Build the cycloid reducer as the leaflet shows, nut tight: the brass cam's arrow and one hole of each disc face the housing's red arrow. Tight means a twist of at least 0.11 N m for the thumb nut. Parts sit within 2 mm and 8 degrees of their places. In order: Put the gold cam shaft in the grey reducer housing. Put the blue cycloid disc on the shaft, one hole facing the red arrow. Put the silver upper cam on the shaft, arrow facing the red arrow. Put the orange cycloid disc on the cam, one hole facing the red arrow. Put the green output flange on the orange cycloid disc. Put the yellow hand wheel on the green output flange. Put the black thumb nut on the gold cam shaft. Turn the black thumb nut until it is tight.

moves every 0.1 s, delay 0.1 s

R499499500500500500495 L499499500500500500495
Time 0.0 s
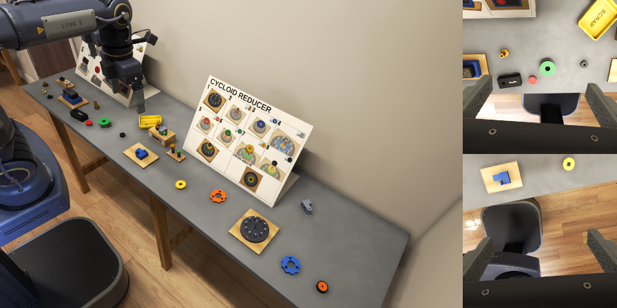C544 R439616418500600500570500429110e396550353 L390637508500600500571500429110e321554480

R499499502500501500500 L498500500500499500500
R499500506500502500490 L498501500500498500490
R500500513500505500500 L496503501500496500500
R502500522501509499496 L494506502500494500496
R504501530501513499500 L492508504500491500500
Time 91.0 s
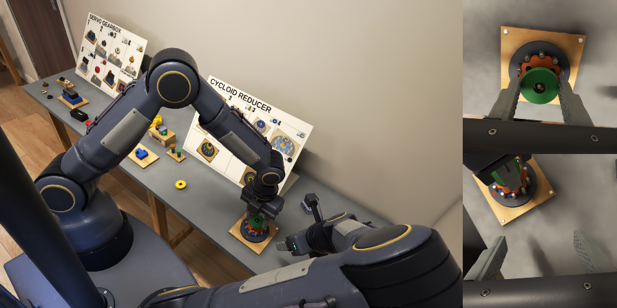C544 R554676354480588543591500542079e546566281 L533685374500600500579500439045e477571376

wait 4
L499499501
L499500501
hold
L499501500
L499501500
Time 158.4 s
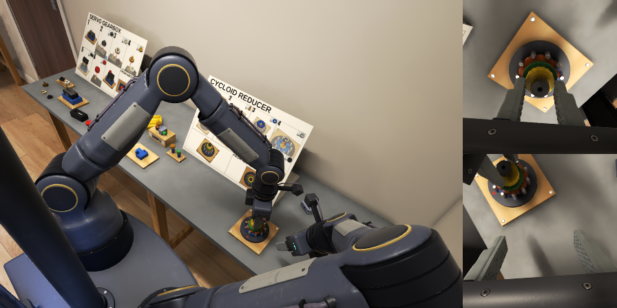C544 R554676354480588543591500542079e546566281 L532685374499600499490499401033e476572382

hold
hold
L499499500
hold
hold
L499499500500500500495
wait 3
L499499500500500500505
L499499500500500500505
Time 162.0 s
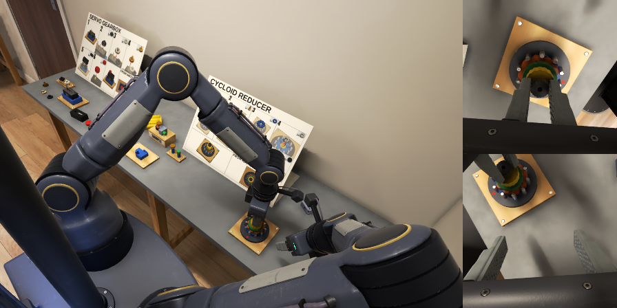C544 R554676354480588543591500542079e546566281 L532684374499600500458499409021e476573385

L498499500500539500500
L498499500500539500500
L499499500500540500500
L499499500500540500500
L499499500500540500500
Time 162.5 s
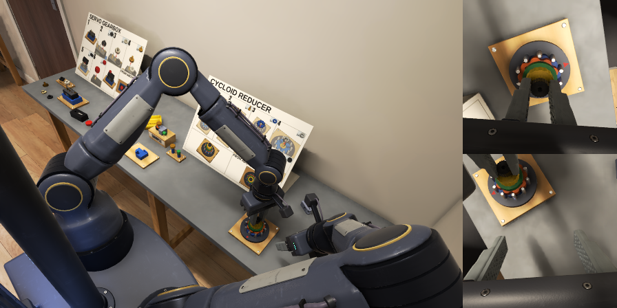C544 R554676354480588543591500542079e546566281 L532684374499600500408499461021e475576392

L499499500500539500500
L499499500500539500500
L499499500500540499500
L499499500500540499500
L499499500500540500500
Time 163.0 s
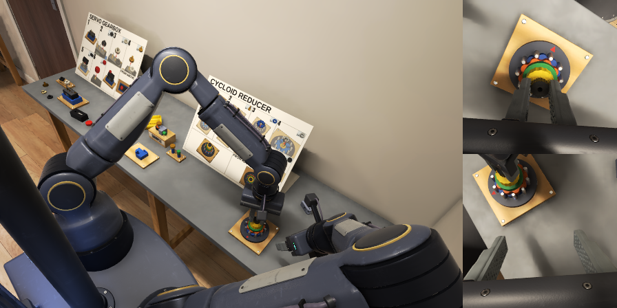C544 R554676354480588543591500542079e546566281 L532685374499600501406499534021e474580398

L499499500500539500500
L499499500499539500500
L499499500499540500500
L499499500500540500500
L499499500500539500500
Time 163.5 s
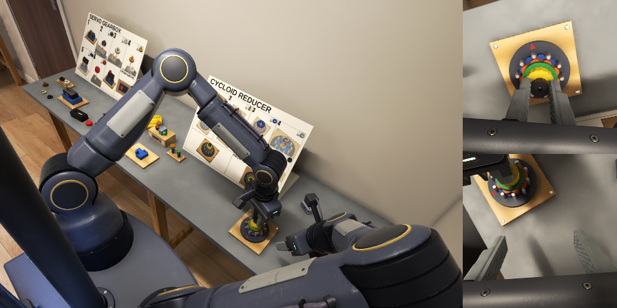C544 R554676354480588543591500542079e546566281 L532685374500600501455499589021e473584404

L499499500500539500500
L499499500500531499500
L499499500500515499500
hold
L499499500500500500500
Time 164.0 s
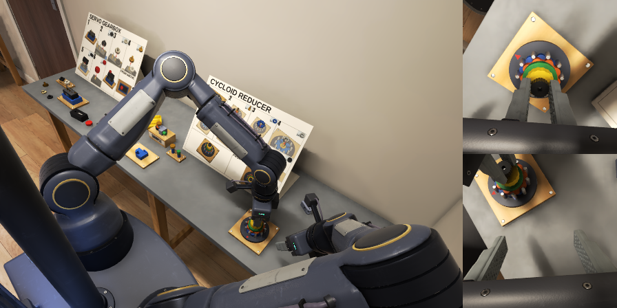C544 R554676354480588543591500542079e546566281 L532685374501600501510499599021e472588408

hold
hold
L499499500500500500514
L499499500500500500512
hold
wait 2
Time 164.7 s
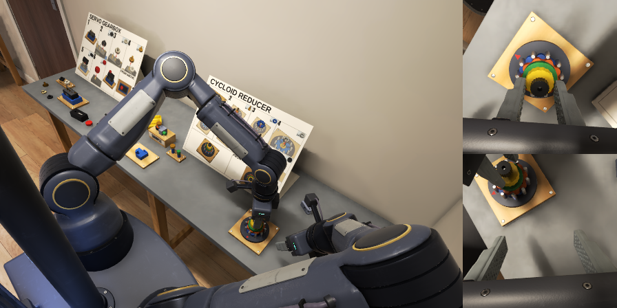C544 R554676354480588543591500542079e546566281 L532684374501600501511499599035e472588408

hold
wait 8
L499500500500493500500
L499500500500481500500
L499499500500472500500
L499499500500469499500
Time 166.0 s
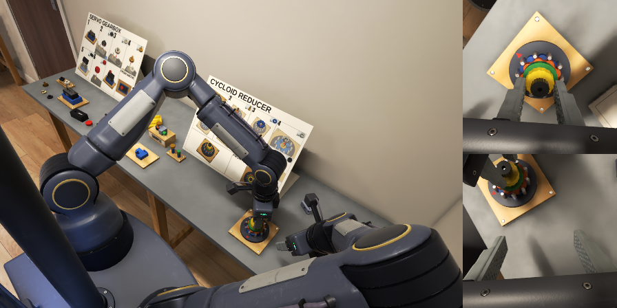C544 R554676354480588543591500542079e546566281 L532685374500600501503499600033e473587407

L498499500500468500500
L498499500500469500500
L499499500500469500500
L499499500500470500500
L499499500500470500500
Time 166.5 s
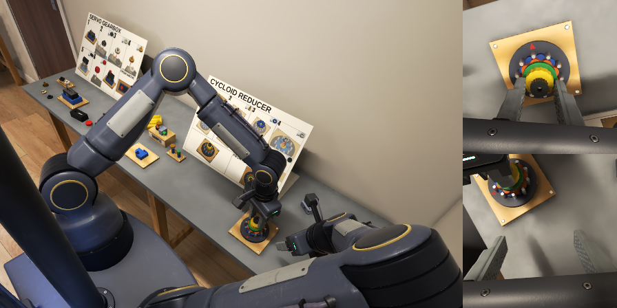C544 R554676354480588543591500542079e546566281 L532685374500600501448499585033e473583403

L499499499500469500500
L498500500500469500500
L499499500500469500500
L499499500500469500500
L499499500500469500500
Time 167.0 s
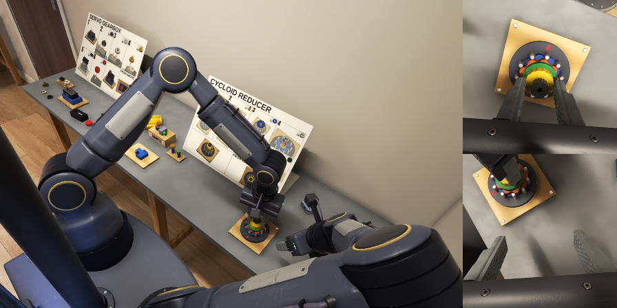C544 R554676354480588543591500542079e546566281 L532685374499600500407499537033e474580398

L498500500500470500500
L498499500500470500500
L498499500500470500500
L499499500500470500500
L499500500500469500500
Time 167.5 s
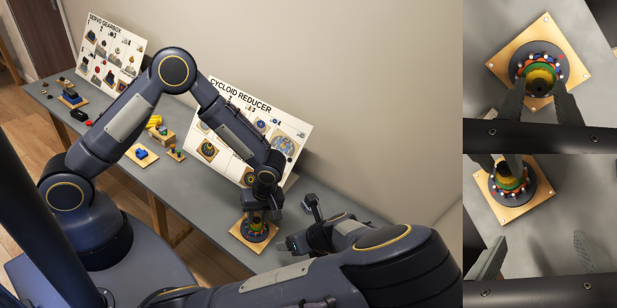C544 R554676354480588543591500542079e546566281 L532684374499600500402499480033e474576393

L499499500500469500500
L498499500500469500500
L499499500501470500500
L499499500500470500500
L499499500500470500500
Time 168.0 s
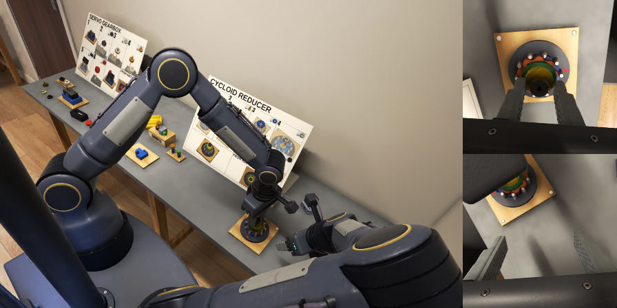C544 R554676354480588543591500542079e546566281 L532685374499600500429499429033e475574387

L498500501500469500500
L499500499500470500500
L499499500500469500500
L499499500500476500500
L499499500500489499500
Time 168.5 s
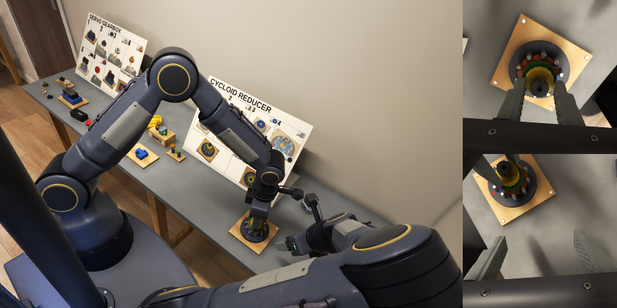C544 R554676354480588543591500542079e546566281 L532685374499600499479499402033e476572382

hold
L498499500500500500500
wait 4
L499500500500500500495
hold
hold
hold
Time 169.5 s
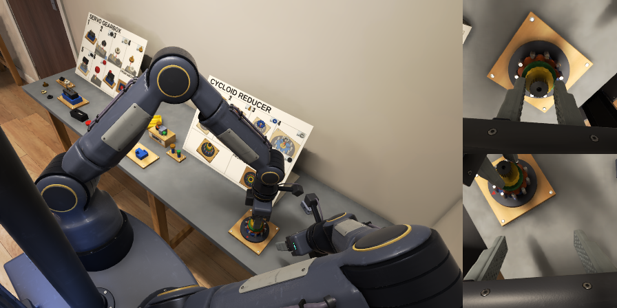C544 R554676354480588543591500542079e546566281 L532685374499600499489499401033e476572381

hold
L498499500500500500495
hold
L499499500500500500495
hold
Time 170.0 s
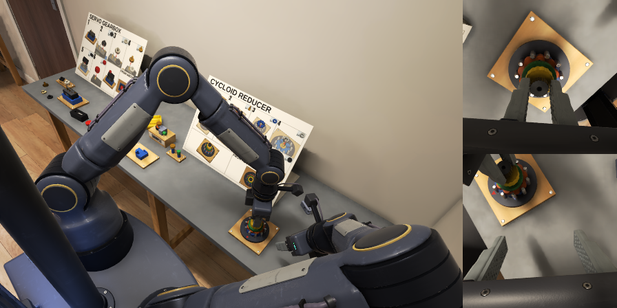C544 R554676354480588543591500542079e546566281 L532685374499600499489499401021e476571381

hold
L499499500500500499495
hold
L499499500500500500500
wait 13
L499499500500508500500
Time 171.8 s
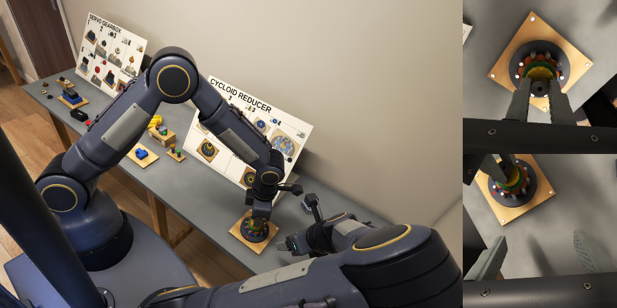C544 R554676354480588543591500542079e546566281 L532685374499600499489499401021e476572381

L499499500500522500500
L499499500500532500500
L499499500500535499500
L499499500500536499500
L499499500500535500500
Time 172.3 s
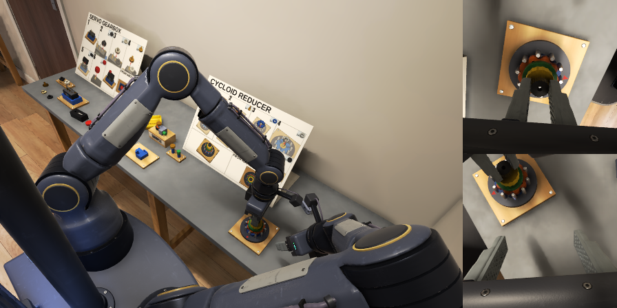C544 R554676354480588543591500542079e546566281 L532685374499600500450499413021e476573385

L499499500500534500500
L499499500500535500500
L499499500500535499500
L499499500500535499500
L499499500500535500500
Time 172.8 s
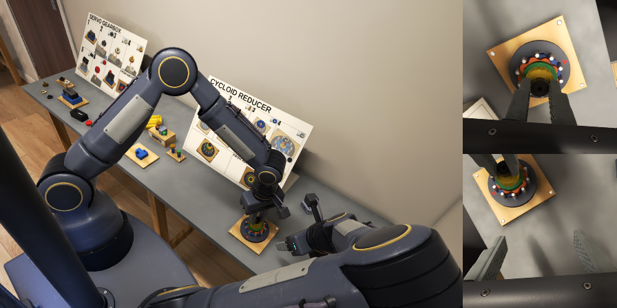C544 R554676354480588543591500542079e546566281 L532685374499600500405499468021e475576391

L499499500500536500500
L499499499500535500500
L499499499500534500500
L499499500500535500500
L499499500500535500500
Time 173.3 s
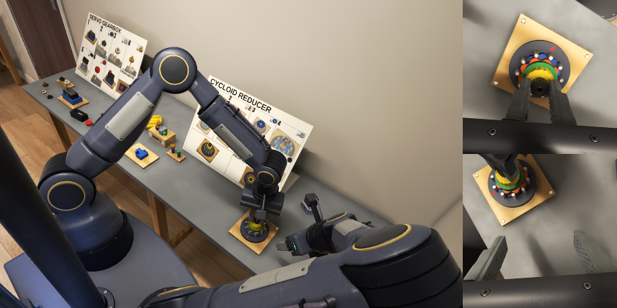C544 R554676354480588543591500542079e546566281 L532685374499600501404499528021e474579397

L499499500500536500500
L498499500499535500500
L498499500500535500500
L498499499500535500500
L499499499500535500500
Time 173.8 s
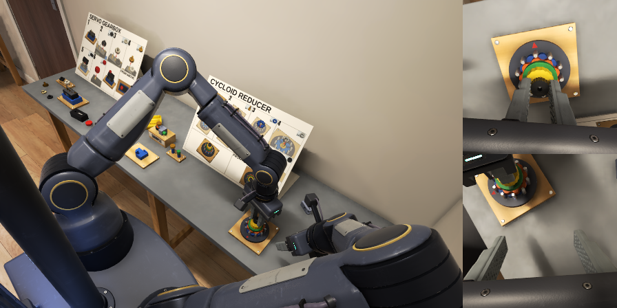C544 R554676354480588543591501542079e546566281 L532685374500600501441499581021e473583402

L498499499500528500500
L498499500500513500500
hold
hold
L498499500500500500514
L498499500500500500512
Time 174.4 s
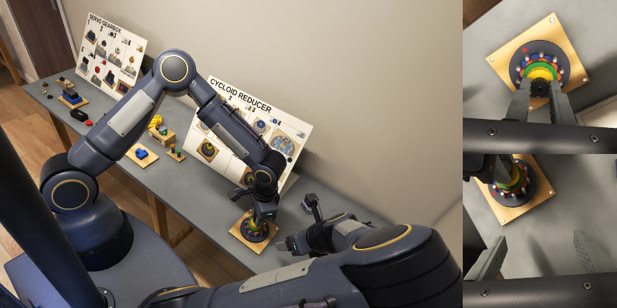C544 R554676354480588543591500542079e546566281 L532685374501600501476499597021e473585405

hold
hold
L499500500
hold
hold
hold
L499499500
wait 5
L499499500500500500495
hold
hold
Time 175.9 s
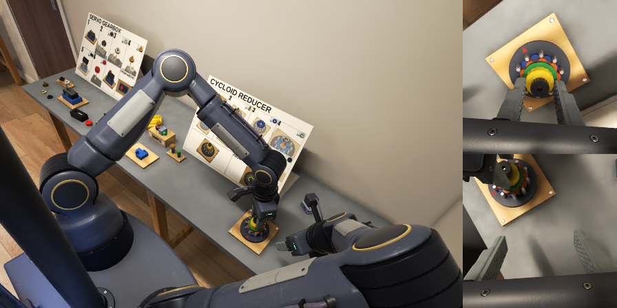C544 R554676354480588543591500542079e546566281 L532685374500600501476499597033e473585405

hold
hold
L499500500500500500495
hold
L498499500500500500495
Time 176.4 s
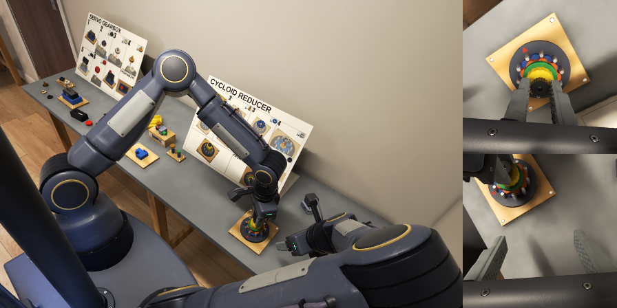C544 R554676354480588543591500542079e546566281 L532685374500600501476499597023e473585405

L498499500
hold
hold
L498499500500500500495
hold
L499499500
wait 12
L499499500500500500515
L499499500500500500512
hold
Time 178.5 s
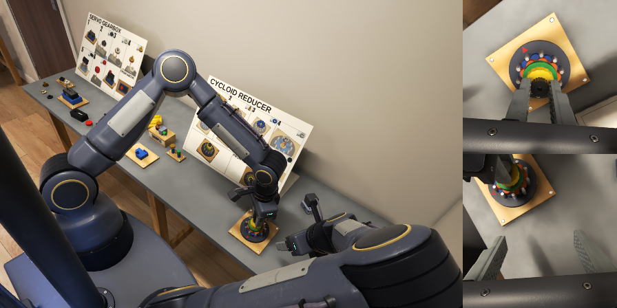C544 R554676354480588543591500542079e546566281 L532685374500600501476499597021e473585405

hold
hold
hold
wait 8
L499500500500493500500
L498500500500481500500
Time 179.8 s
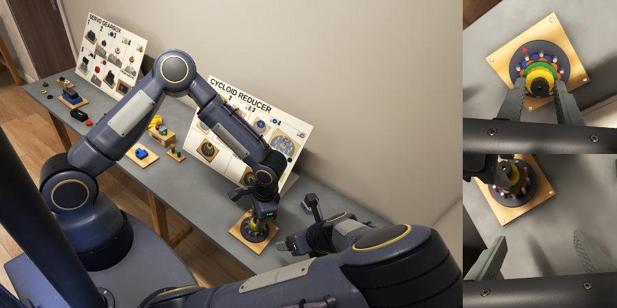C544 R554676354480588543591500542079e546566281 L533685374500600501476499597033e473585405

L499499500500472499500
L499499499500469499500
L499499500500468500500
L499499500500469500500
L499499500500469499500
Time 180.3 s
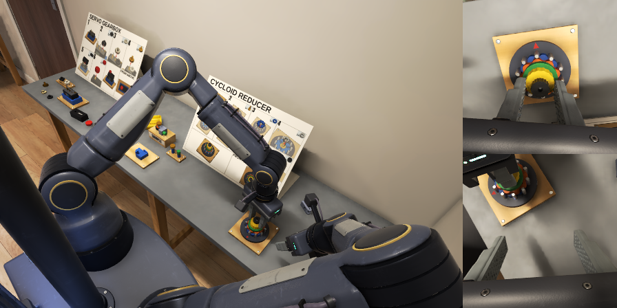C544 R554676354480588543591500542079e546566281 L532685374500600501434499575033e474582402

L498499500500470499500
L499499500500470500500
L499499500499469500500
L499499500499469500500
L498499501500469500500
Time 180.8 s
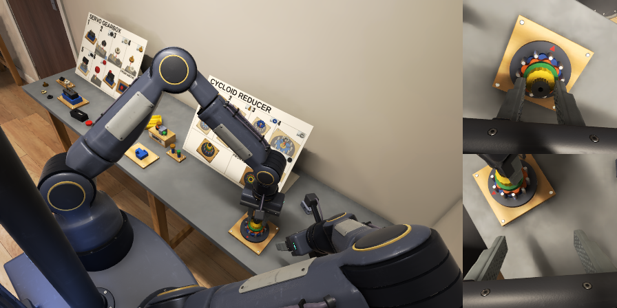C544 R554676354480588543591500542079e546566281 L532685374500600500404500526033e474579397

L498499500500470500500
L498500499500470499500
L499500500500469499500
L499499500500470500500
L500498500500469500500
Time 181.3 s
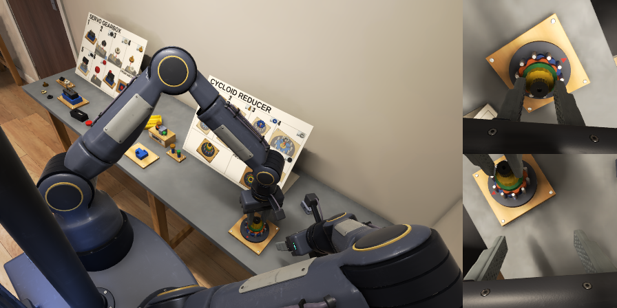C544 R554676354480588543591500542079e546566281 L532685374501600500405501469033e474576392

L499499500500469500500
L499499500500470500500
L499499500500470500500
L499499500500469499500
L499500500500469499500
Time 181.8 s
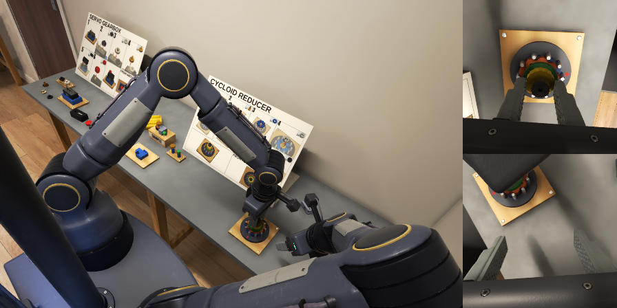C544 R554676354480588543591500542079e546566281 L533685374500600500438500422033e475573386

L498500500500470500500
L499499500499470500500
L499499500499470500500
L499499500500469499500
L498500500500469500500
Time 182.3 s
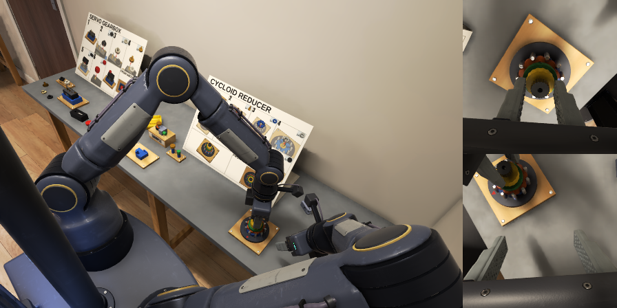C544 R554676354480588543591500542079e546566281 L533685374501600500490500400033e476571380

L498499500500477500500
L499499501500489500500
hold
hold
hold
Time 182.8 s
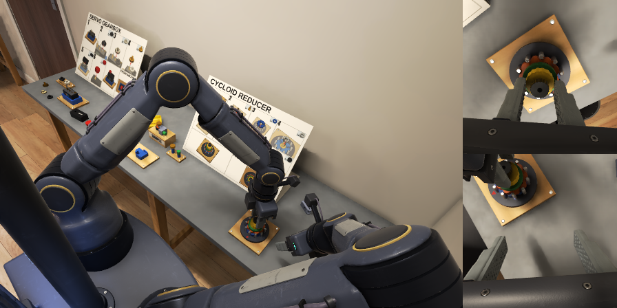C544 R554676354480588543591500542079e546566281 L533685374501600500524500403033e477570376

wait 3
L499500499500500500495
hold
L498499500
L498499500500500499495
hold
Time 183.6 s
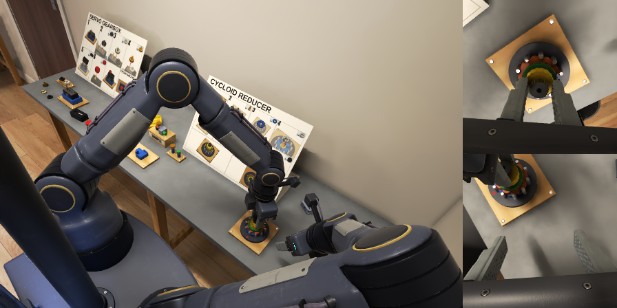C544 R554676354480588543591500542079e546566281 L533685374500600500524500403028e477570376

L499499500500500500495
hold
hold
hold
L500499500500500500495
hold
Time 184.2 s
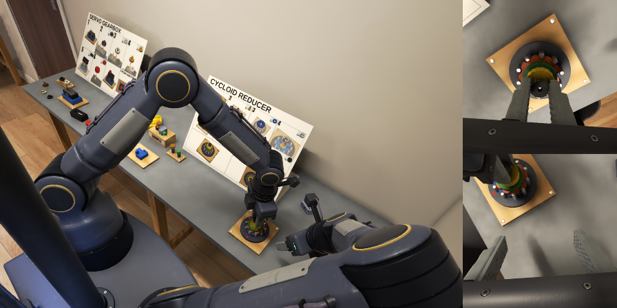C544 R554676354480588543591500542079e546566281 L533685374500600500524500403021e477570376

L499499500
L499499500500500499500
hold
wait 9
L499499500500503500500
L499499500500510500500
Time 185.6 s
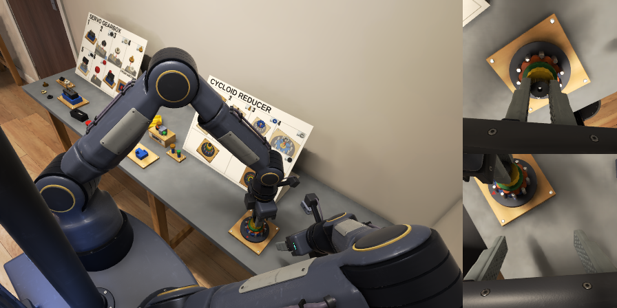C544 R554676354480588543591500542079e546566281 L533685374501600500524500403021e477570376

L499499500500514500500
L499499500500515500500
L499499500500516500500
L499499500500515500500
L499499500500515499500
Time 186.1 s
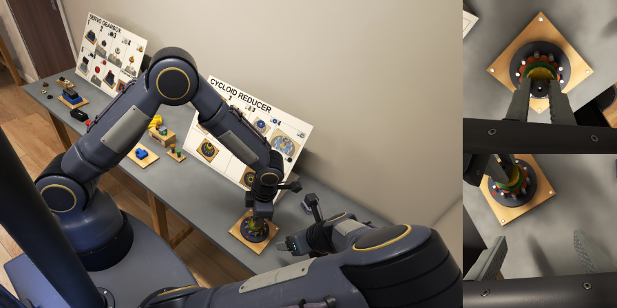C544 R554676354480588543591500542079e546566281 L533685374500600500503500400021e476571379

L499499501500516499500
L499499501500516500500
L499499501500515500500
L499499500500515500500
L498499500500515500500
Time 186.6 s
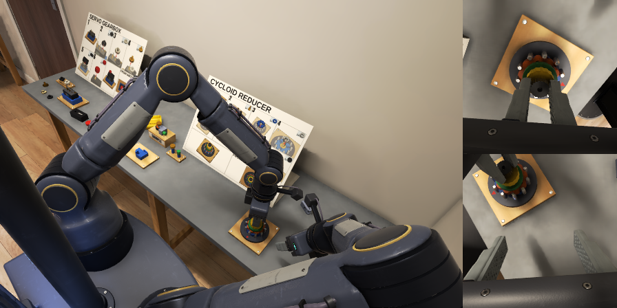C544 R554676354480588543591500542079e546566281 L532685374501600500471500404021e476572382

L498499500500515500500
L498499500500515500500
L498499500501516500500
L499499500501516500500
L499499500500515500500
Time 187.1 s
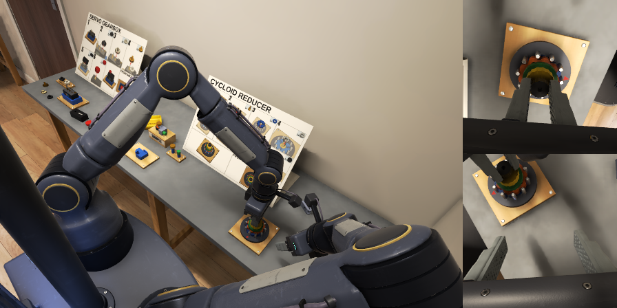C544 R554676354480588543591501542079e546566281 L532685374501600500448501415021e475573385

L499499500500515500500
L498499500500512500500
hold
L498499501500501500500
hold
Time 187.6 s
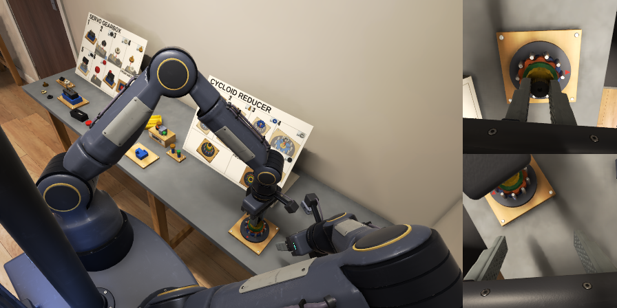C544 R554676354480588543591500542079e546566281 L532685374501600500428501431021e475574387

hold
L499499500500508500500
L499499500500522500500
L499499500500533500500
L499499500500536500500
L498499500501536501500
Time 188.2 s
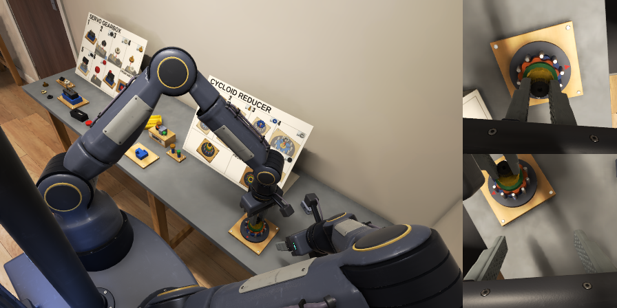C544 R554676354480588543591500542079e546566281 L532685374501600500411501454021e475575390

L498499500501536500500
L498499500500536500500
L499499500500536501500
L499499500500536501500
L499499500500536500500
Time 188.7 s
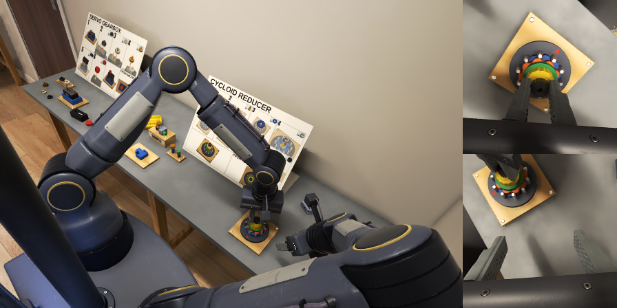C544 R554676354480588543591500542079e546566281 L532685374500600500401500513021e474579397

L499499500500536500500
L498499500500536500500
L498499500500536500500
L498499500500536500500
L499499500500536500500
